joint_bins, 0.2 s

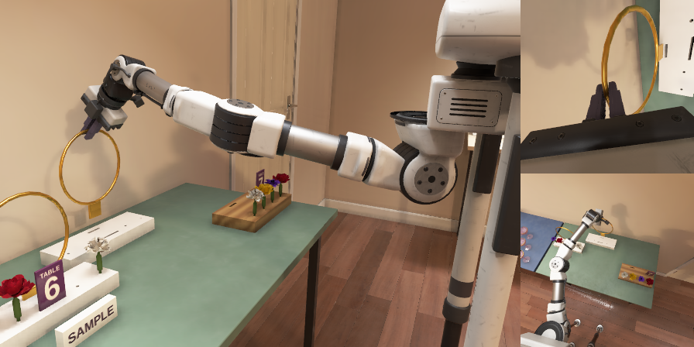R joints -22 101 82 47 103 63 67, 1062 -38 1128, 68 -7 -73, -73 7 -68, 8. Torso joints 652. Base. Camera 254 848 1342, 33 -90 -27, -94 -35 2

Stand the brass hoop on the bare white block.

129 123 129 123 128 123 133 0 128 128 128 128
